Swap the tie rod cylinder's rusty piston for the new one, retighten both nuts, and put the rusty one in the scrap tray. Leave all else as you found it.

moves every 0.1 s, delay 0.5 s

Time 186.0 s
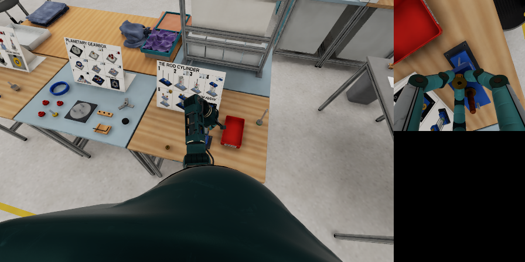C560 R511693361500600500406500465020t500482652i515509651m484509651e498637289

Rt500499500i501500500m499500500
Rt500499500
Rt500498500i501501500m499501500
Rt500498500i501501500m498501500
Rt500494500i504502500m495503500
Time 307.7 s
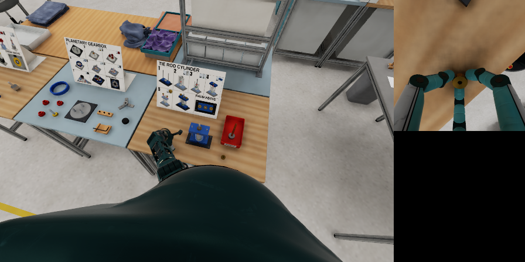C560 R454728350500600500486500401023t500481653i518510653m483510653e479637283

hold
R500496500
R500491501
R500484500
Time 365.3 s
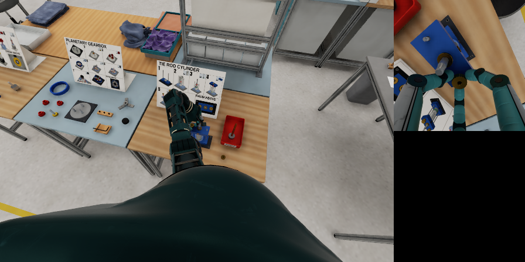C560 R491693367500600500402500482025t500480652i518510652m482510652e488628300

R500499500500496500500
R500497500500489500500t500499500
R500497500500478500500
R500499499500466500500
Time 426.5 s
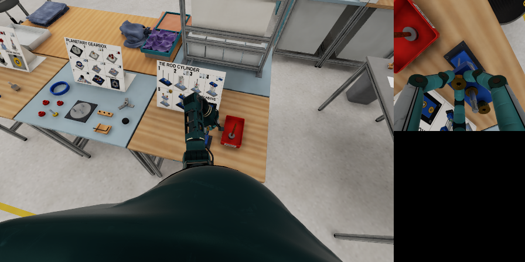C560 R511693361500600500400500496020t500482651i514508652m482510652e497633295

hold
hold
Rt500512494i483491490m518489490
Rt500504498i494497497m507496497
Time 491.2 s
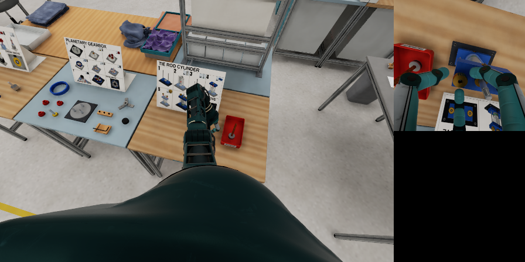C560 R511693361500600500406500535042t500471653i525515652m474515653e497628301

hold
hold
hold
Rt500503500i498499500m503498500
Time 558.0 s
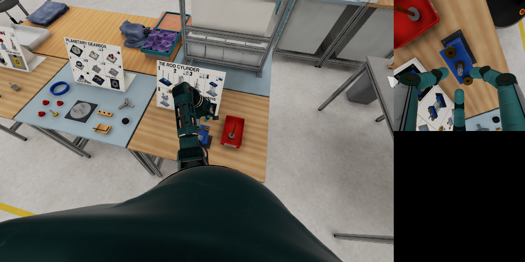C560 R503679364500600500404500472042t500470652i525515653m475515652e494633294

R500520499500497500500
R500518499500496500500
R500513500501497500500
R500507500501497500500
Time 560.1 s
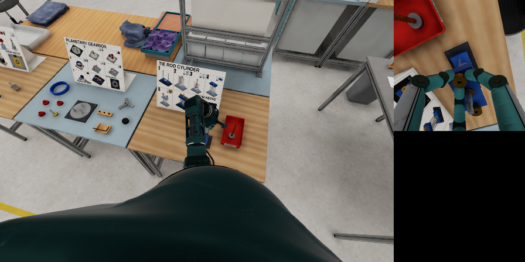C560 R511693361500600500407500464022t500482653i517510653m483510653e498637289

Ri459477461m540477462
hold
hold
hold
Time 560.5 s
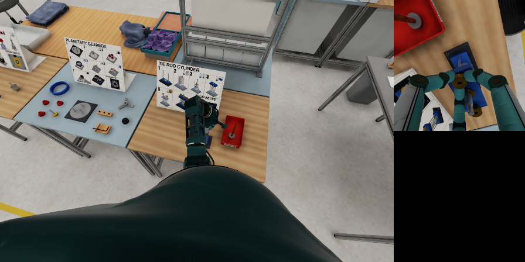C560 R511693361500600500407500464019t500483651i515509652m484509652e498637289

R500498500
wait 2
R500498500500507499500
R500498500500513499500
R500498500500509500500
hold
R500498500500501500500
hold
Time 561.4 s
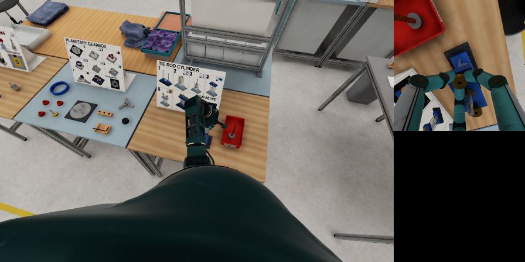C560 R511694361500600500406500465018t500484651i515509652m484509651e498636290

hold
R500498500501507500500
R500498500501512500500
R500498500500509500500
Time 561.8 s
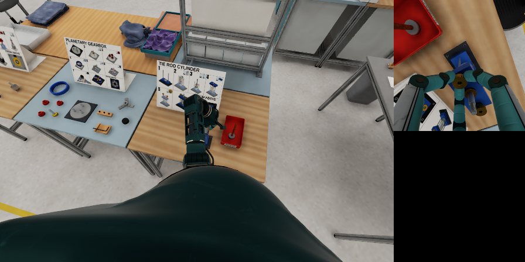C560 R512694361500600500403500475018t500484651i515509652m484509651e498635291

hold
R500498500500501500500
hold
R500498500500501500500
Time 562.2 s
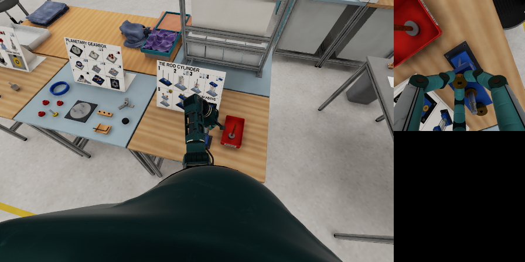C560 R511694361500600500402500479018t500484651i515509652m484509651e498635292

R500498500500507500500
R500498500500512500500
R500498500500509500500
hold
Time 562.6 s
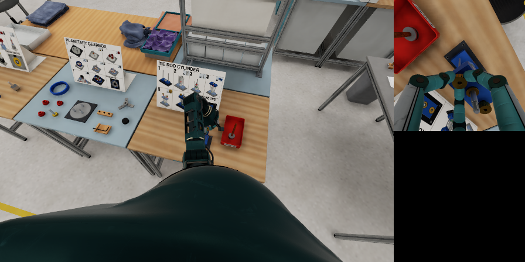C560 R511693361500600500401500487018t500484651i515509652m484509651e498634293

hold
R500498500500510500500
R500498500500520500500
R500498500500523500500
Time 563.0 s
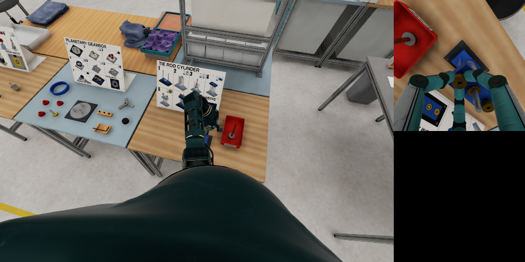C560 R511694361500600500400500499018t500484651i515509652m484509651e497632295

R500498500500523500500
R500498500500523500500
R500498500500523500500
R500498500500523500500
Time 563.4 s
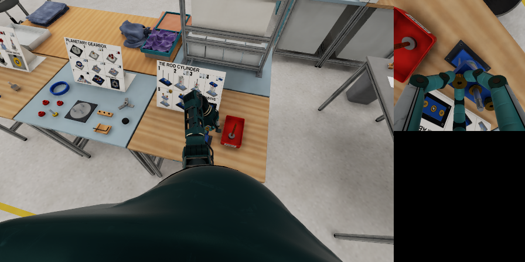C560 R511694361500600500400500509018t500484651i515509652m484509651e497632297

R500498500500522500500
R500498500500514500500
hold
hold
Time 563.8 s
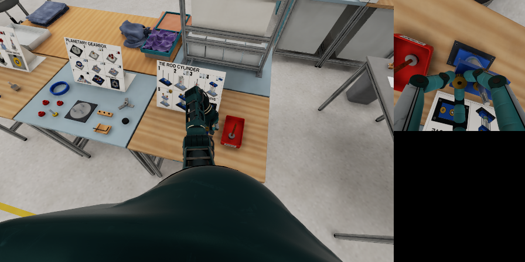C560 R511694361500600500411500546018t500484651i515509652m484509651e498625304

R500498500500507500500
R500498500500513500500
R500498500500510500500
hold
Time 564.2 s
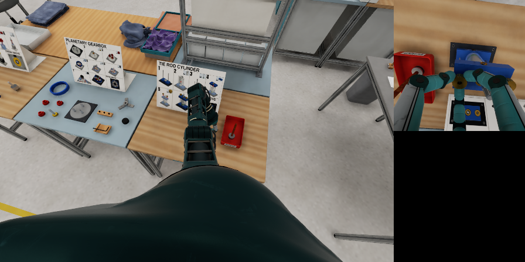C560 R511694361500600500423500563018t500483651i515509652m484509651e499621308

hold
Rt500526484i466481474m533482475
Rt500509496i487493494m513493494
Rt500499500i500500501m500500501
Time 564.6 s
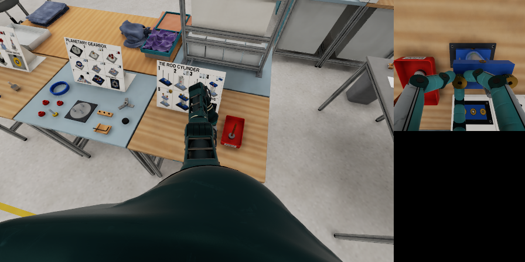C560 R511694361500600500430500572018t500483651i515509652m484509651e499618310

Rt500499500i501500500m499500500
Rt500499499i501501499m499501499
Rt500499500i501501499m499501499
Rt500495500i505503499m496503499
Rt500490500i509505499m492504500
Ri507504500m494504501
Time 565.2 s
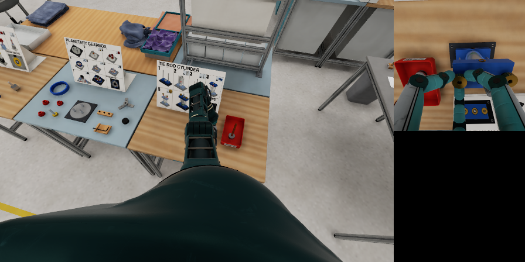C560 R511693361500600500431500572022t500481652i517510653m483510653e500618310

Rt500495501
R500500500500499500500
R500499500500492500500
R500498500500484500500
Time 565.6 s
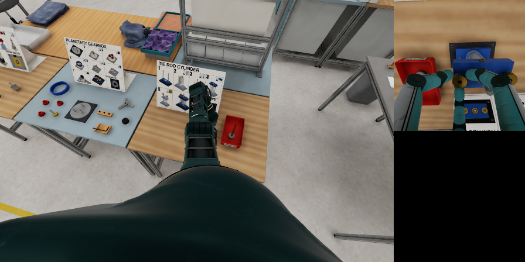C560 R511693361500600500431500572032t500476652i521512652m479512652e500618311

R500498499500473500500
R500499499500465500500
R500500499500461500500
R500500499500460500500
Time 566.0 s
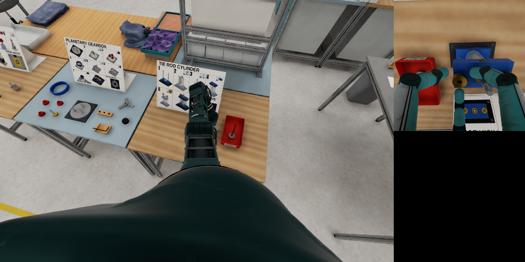C560 R511693361500600500427500569042t500471653i525515652m475514653e499619310

R500500499500460500500
R500501500500462500500
R500502500501469499500
R500503500501479499500
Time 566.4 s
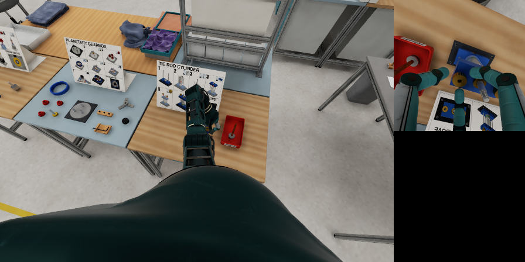C560 R511692361500600500406500535042t500471653i525515652m475514653e498626303

R499502500500489500500
R500501500
hold
hold
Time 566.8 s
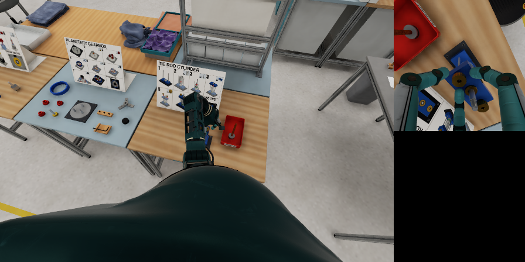C560 R511693361500600500404500473042t500471653i525515652m475514653e498636291

hold
hold
hold
R500501500
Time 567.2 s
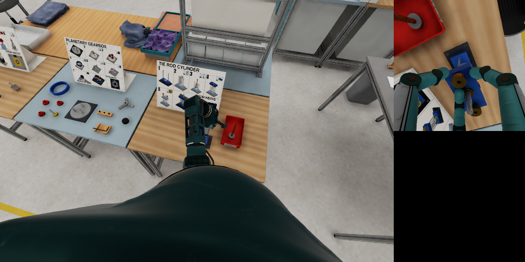C560 R511693361500600500407500464042t500471653i525515652m475514653e498637289

hold
R500501500
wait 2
Rt500506500i496497500m505497500
Rt500512500i491495500m510494500
Rt500513500i490494500m511494500
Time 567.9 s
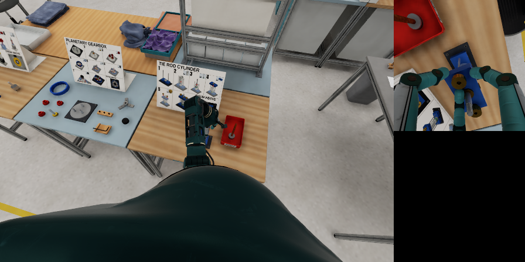C560 R511694361500600500407500464042t500471653i525515652m475514653e498637289

Rt500506500i490494500m505497500
Rt500501499i496497500m501499499
Rt500504498i499499499m504498498
Rt500517492i484491490m520488489
Rt500528485i472484479m532481478
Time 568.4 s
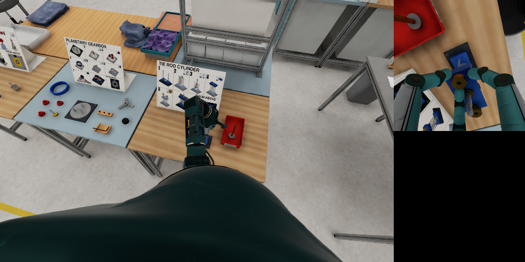C560 R511694361500600500407500464025t500480653i519511653m482510653e498637289

R500500500500505500500t500530482i468482475m535479473
R500499499500513500500
R500499499500519500500t500529482i468482475m535480473
R500499500500522500500t500530481i468481474m536479471
R500499499500522500500t500529482i468481475m535479472
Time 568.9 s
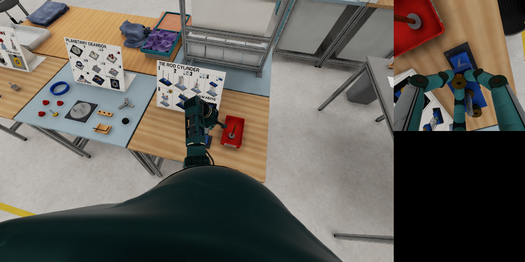C560 R511694361500600500407500464020t500482653i515509652m483510653e498637289

R500499499500522500500
R500499500499523500500
R500499500499523500500m534480473
R500499500500522500500
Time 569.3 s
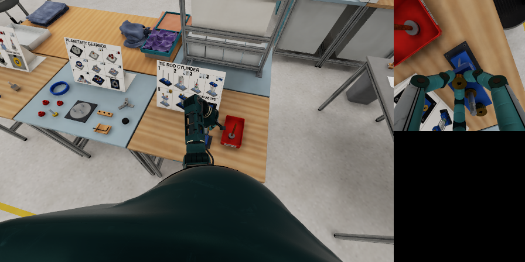C560 R511694361500600500401500484019t500483652i515508651m484509652e498634293

R501499501501523500500i470483476m535479473
R502499502500523500500i471484478
R501499502499523500500
R501499501500518500500t500528483i469483476m536478471
